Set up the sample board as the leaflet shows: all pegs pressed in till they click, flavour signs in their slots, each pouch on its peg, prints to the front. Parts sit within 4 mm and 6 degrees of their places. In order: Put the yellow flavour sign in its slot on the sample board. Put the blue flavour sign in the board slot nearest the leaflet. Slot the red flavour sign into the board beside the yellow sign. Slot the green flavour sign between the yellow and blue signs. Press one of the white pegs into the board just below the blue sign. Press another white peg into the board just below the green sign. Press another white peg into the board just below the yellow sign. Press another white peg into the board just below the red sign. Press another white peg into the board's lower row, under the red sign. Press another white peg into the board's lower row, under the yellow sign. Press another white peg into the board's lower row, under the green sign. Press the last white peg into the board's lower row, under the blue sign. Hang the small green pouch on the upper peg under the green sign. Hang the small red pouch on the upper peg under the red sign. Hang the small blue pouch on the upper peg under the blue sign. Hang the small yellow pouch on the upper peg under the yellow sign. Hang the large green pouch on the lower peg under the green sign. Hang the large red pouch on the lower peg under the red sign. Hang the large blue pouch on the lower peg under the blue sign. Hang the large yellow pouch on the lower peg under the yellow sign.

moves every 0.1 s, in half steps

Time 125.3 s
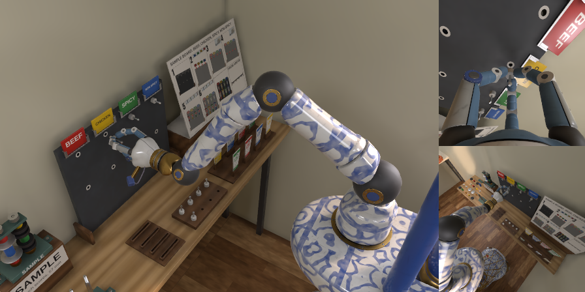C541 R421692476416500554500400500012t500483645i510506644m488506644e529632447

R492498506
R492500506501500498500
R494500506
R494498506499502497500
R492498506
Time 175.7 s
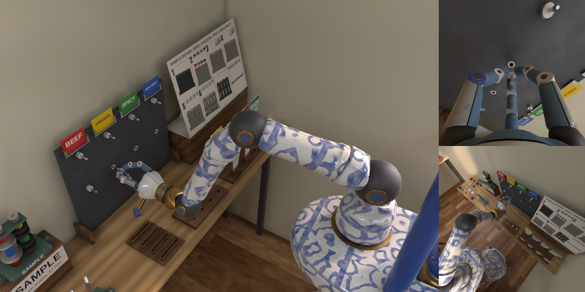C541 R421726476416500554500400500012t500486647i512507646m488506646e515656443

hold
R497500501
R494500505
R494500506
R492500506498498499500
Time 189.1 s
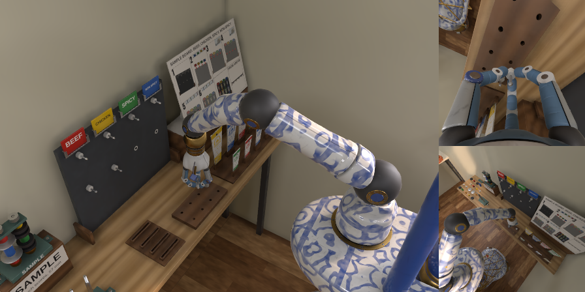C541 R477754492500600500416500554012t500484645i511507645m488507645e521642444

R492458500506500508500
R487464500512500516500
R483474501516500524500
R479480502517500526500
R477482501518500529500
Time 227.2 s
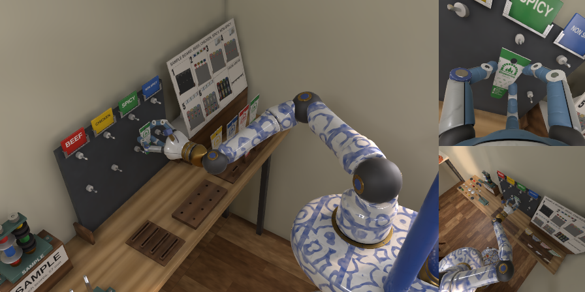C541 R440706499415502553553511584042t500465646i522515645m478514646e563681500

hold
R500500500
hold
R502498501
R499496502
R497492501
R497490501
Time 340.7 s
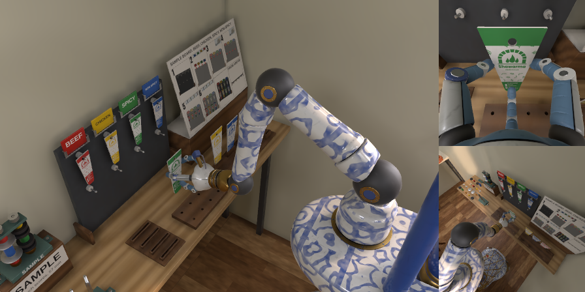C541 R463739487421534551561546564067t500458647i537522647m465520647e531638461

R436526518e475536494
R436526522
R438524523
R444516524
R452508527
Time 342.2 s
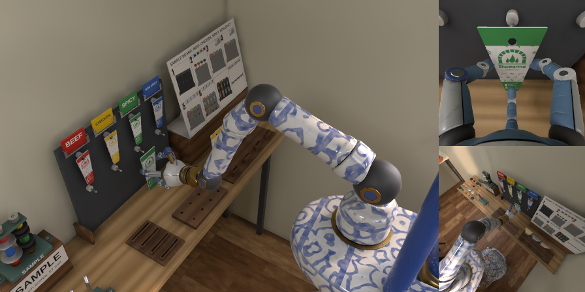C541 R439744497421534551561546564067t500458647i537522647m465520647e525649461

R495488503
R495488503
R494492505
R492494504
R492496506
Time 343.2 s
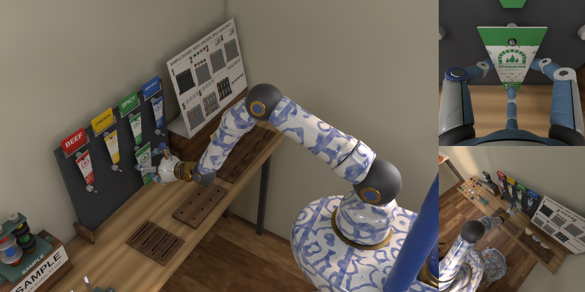C541 R435741499421535551562547563067t500458647i537522647m465520647e525649461

R490500505
R490502505
R492502506
R494502505i498499499
hold
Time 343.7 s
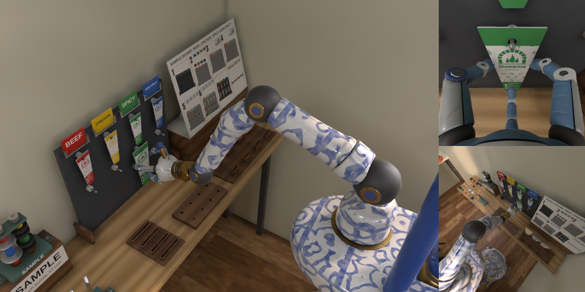C541 R433742501421535551562547563067t500458647i537522647m465520647e525650461

hold
R500500500t500502500i498498500
hold
Rt500503500m501500500
R503500499t500502500
Rm500500499
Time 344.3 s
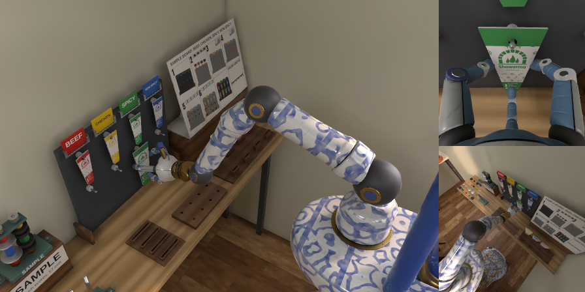C541 R433742501421535551562547563066t500458647i537522647m466520647e525651461

R503500499i499498500m499500500
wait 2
R500500500
hold
Rt500501500
hold
Rt500501500i500499500
Rt500499500i501500500
Ri501501500m499501500
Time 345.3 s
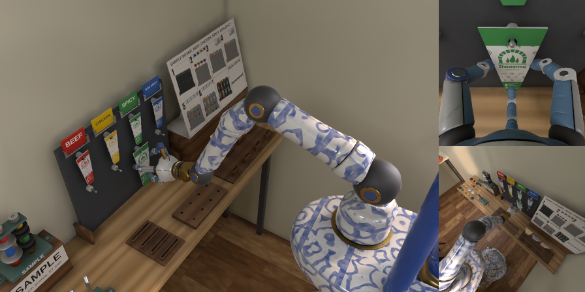C541 R434742500421535551562547563069t500457647i538523647m465520646e525651461

Rt500498500i502501500m498501500
Rt500497500i503502500m497502500
Rt500494500i505503500m494504500
Rt500494500i504502500m494504500
Rm495503500
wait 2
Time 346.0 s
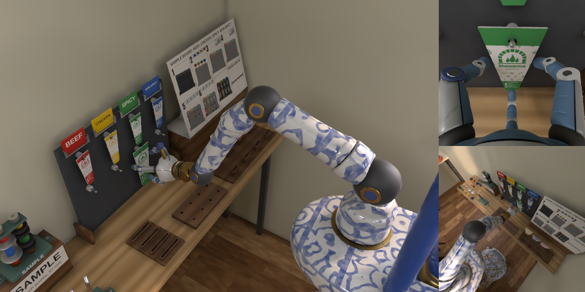C541 R434742500421535551562547563082t500451647i543525647m458525646e525651461

hold
R503498499
R506498495
R511500493
R518500489
R523498486
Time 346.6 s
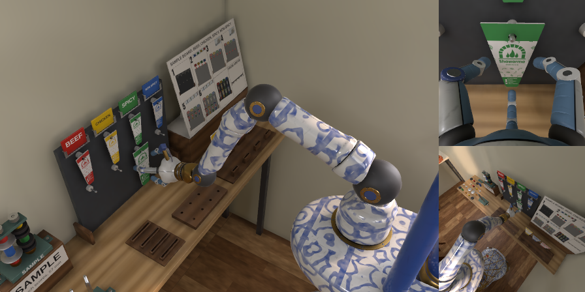C541 R437742499421535551562547563082t500450647i543525647m458525646e525649461

R529498482
R532500479
R531500480
R526500485e500488492
R515502492
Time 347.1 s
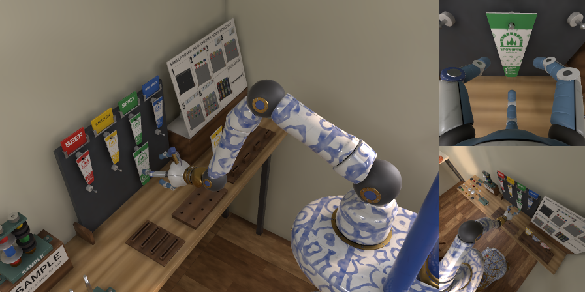C541 R444742494421535551562547563082t500450647i543525647m458525646e527646460

hold
R501500498
hold
R503498499
R513498498
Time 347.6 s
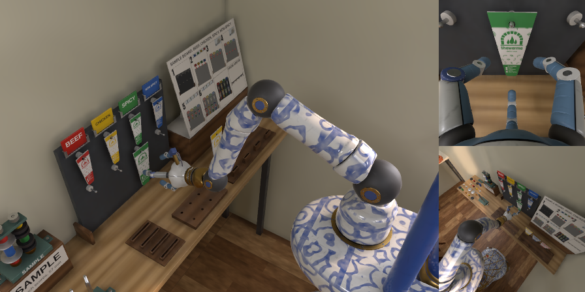C541 R445742494421535551562547563082t500450647i543525647m458525646e526645460

R526496496
R545492491501500503500
R560490489
R577490489501498503500
R586488487503498505500
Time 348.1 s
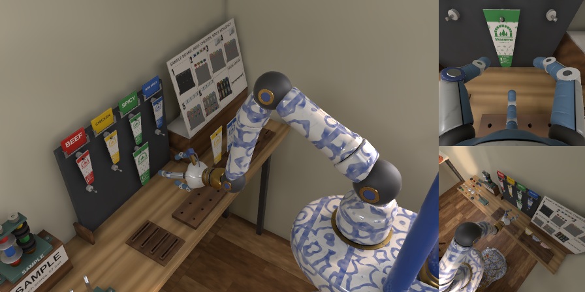C541 R460740491420533550560547564082t500450647i543525647m458525646e530641462

R590488488
R590490495501500504500
R592492508501500503500e521490519
R590492520501500503500
R583494535
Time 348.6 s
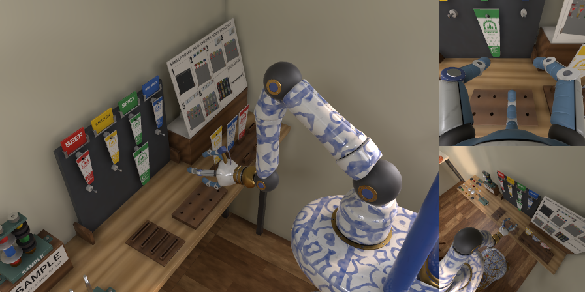C541 R484737492419531550559548565083t500450647i543525647m457525646e537637467

R579496548
R577498554
R577498556
R575500555e538504533
R572500558
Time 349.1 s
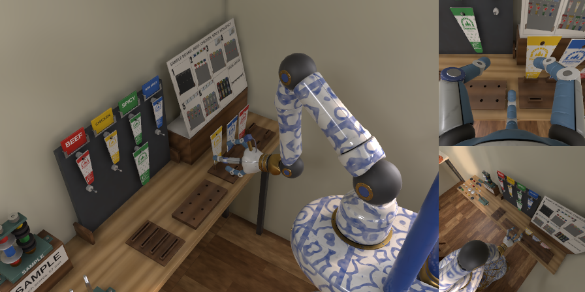C541 R504737507419530551559548565083t500450647i543525647m457525646e547636477

R567502561
R563504566
R557504572e537510528
R551506577
R546508581
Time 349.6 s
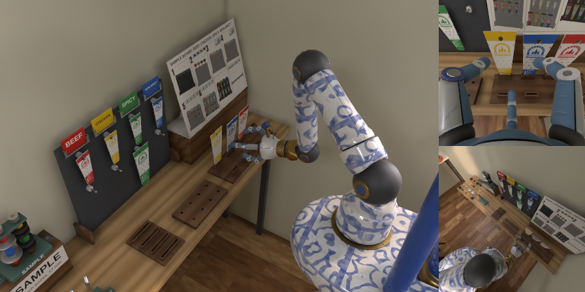C541 R517738524419530551559548565083t500450647i543525647m457525646e558638485

R543508583
R543508585e526522525
R541510582
R541510582
R542510580
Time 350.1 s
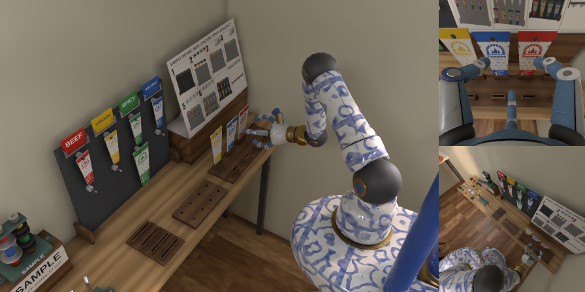C541 R530741548419530550559548565083t500450647i543525647m457525646e566644492

R531518568
R517526552
R503530530e498538514
R493528515
R492518504
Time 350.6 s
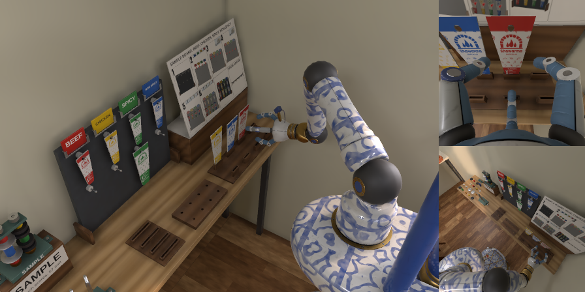C541 R532747558419530550559548565083t500450647i543525647m457525646e568653497

hold
hold
hold
hold
R495498503
R492498504
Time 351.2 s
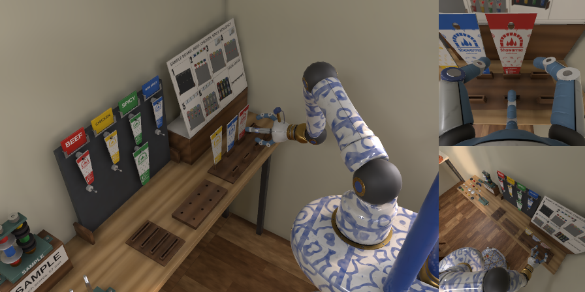C541 R531748558419530551559548565083t500450647i543525647m457525646e568654497

R490498505502500501500
R490498505
R490498505
R492498504500502500500
R492498506
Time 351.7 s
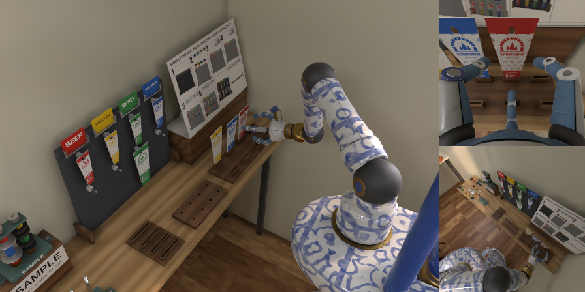C541 R529747560419530551559548565083t500450647i543525647m457525646e567654497

R490498505
R490498505
R492498506
R492498506
R492500506
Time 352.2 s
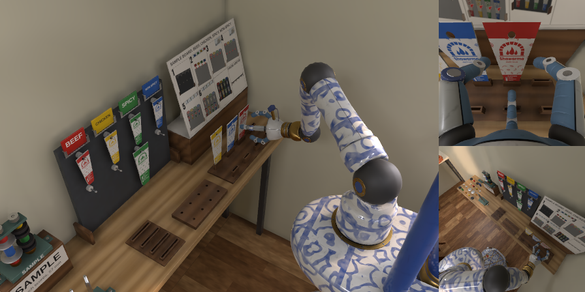C541 R526747561420530551559548565083t500450647i543525647m457525646e566654497

R492500506
R492500506
R490500505
R490500505
R492498506
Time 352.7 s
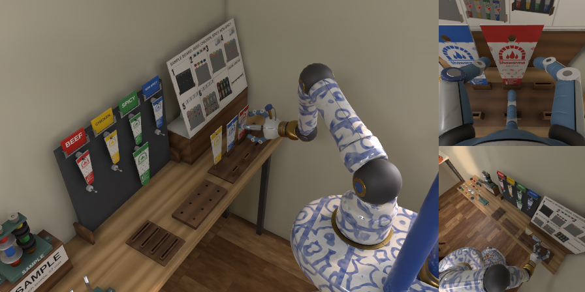C541 R524747563420530552559548565083t500450647i543525647m457525646e566655497

R492498506
R492500506
R492500506
R495500503
hold
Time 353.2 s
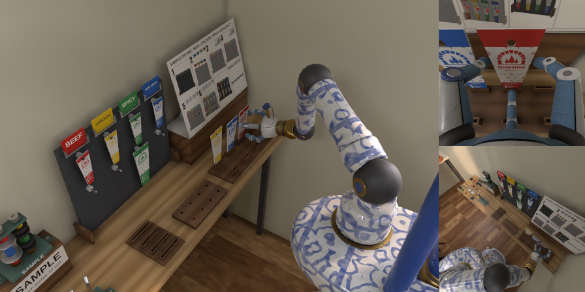C541 R522747564420530552559548565083t500450647i543525647m457525646e565655496

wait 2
Rt500505499i496497499m504497500
R500500500
Rt500505500i496497500m504497500
Rt500505500i496497500m504498500
R498500499t500503500m504498500
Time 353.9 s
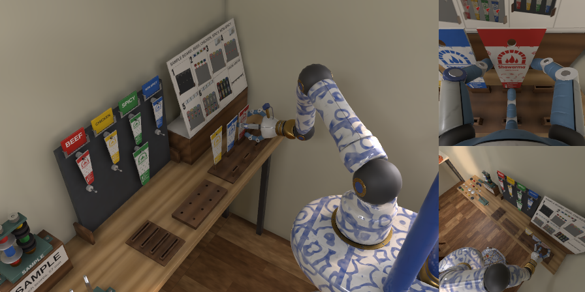C541 R522747564420530552559548565072t500456647i538522646m461522646e565655497

Rt500503500i495497500m505498500
R500500500t500503499m504498499
Rt500504499i495497499m504498499
hold
Rt500504500
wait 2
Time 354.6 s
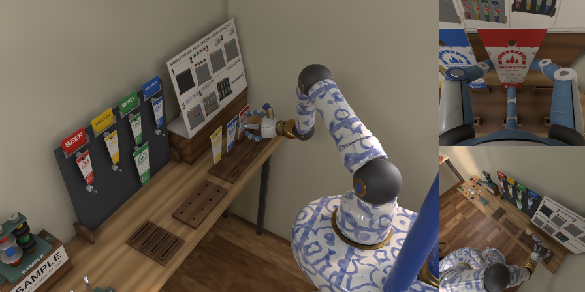C541 R522747564420530552559548565065t500458647i536522646m468519646e565655496

Rt500503500
Rt500502500i498497500m499500501
Rm499501501
Ri499498500m498501501
Rt500502500
Rt500501500
R500498500m499501500
R500494500
R500488500i499499500
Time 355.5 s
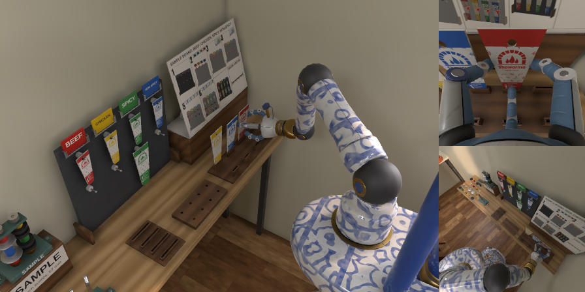C541 R522746564420530552559548565067t500457647i537521647m465520647e565655496

R500482500i498498500
R500478500t500503499m501499499
R500476500t500504499i496496499m502499499
R500472500e495480490
R503470499m501499500
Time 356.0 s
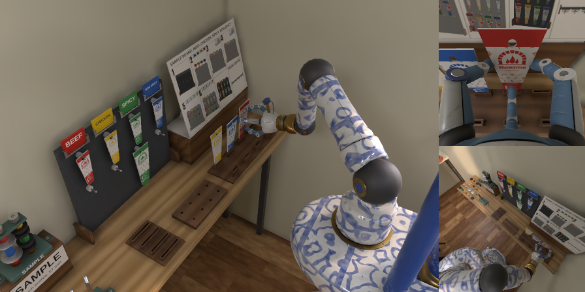C541 R522740564420530552559548565065t500458647i536522646m467519646e565650495

R503472497i497497500
R511474491t500502500i498497500
R525478481499500497500m499500501
R539480468499500496500i498497500
R547484456497498495500t500502500i499498500
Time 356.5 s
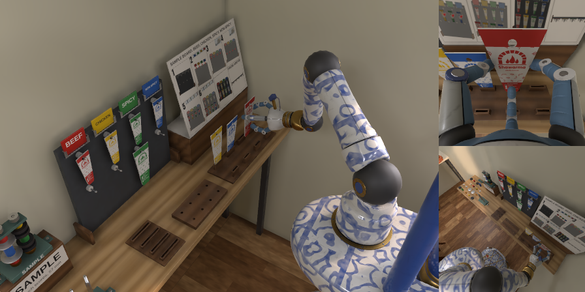C541 R528734559421532552561547564066t500458647i537522647m466519647e567642492

R536490446497498495500m499501500
R510494436497498497500t500501500
R482496431e481476479
R464498434
R457502436
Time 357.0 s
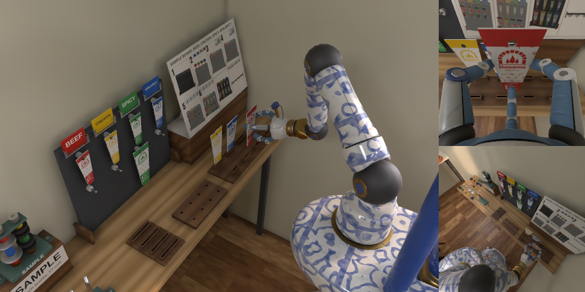C541 R527733542421534551561547564067t500458647i537522647m465520647e565635487

R455500438
R455500438
R455500438e466490475
R454500439
R452500439
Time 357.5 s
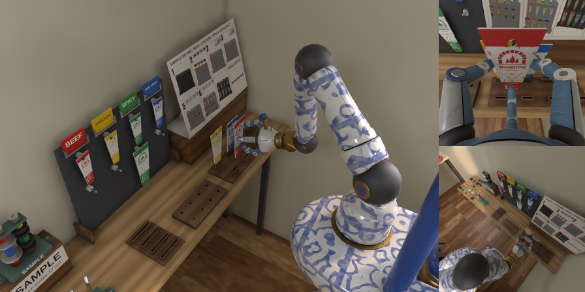C541 R515733526421534550561547564067t500458647i537522647m465520647e558632481

R455500438
R457500438
R455500438
R455500438e462496469
R453500437
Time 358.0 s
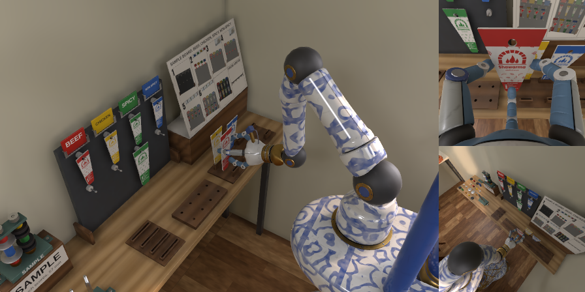C541 R503733509421534550561547564067t500458647i537522647m465520647e550630474

R450500438
R447500443
R446500445
R443502448
R442502450e466502462
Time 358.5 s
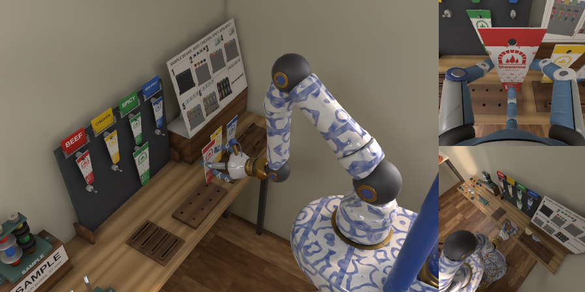C541 R489734494421534550561547564067t500458647i537522647m465520647e541630466

R442500452
R440498450
R442498450
R442500450
R440500452
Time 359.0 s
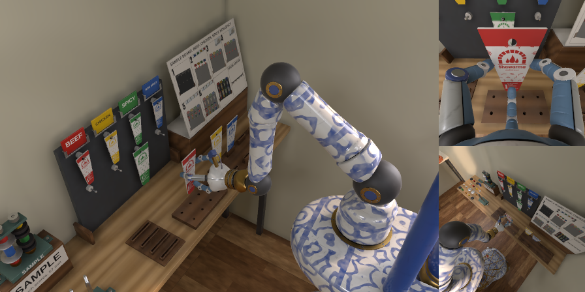C541 R474734481421534550561547564067t500458647i537522647m465520647e534631456

R440500452
R440502452
R440502450
R440500450e477508461
R442500450
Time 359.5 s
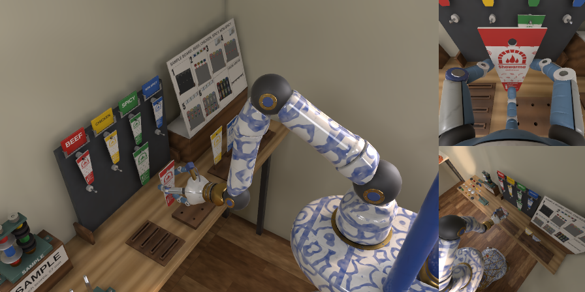C541 R458734468421534550561547564067t500458647i537522647m465520647e527634447

R442500450
R442502450
R440502452
R437504453
R437510459
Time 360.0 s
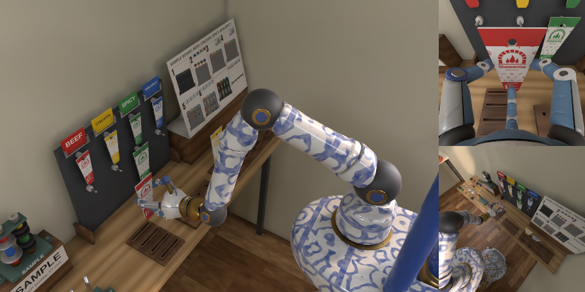C541 R441735455421534551561547564067t500458647i537522647m465520647e521638438

R436516465
R434522471
R434530475
R435532482
R433530485
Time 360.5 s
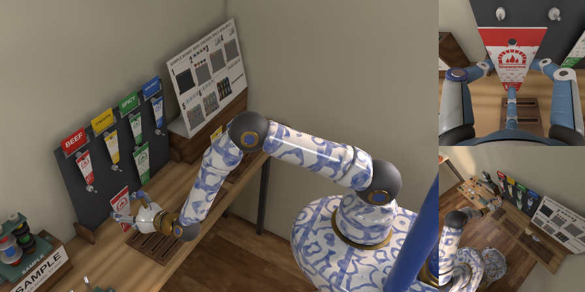C541 R424742448421534551561547564067t500458647i537522647m465520647e515650433

R435524494
R441514509
R454506519
R469500520
R483498515
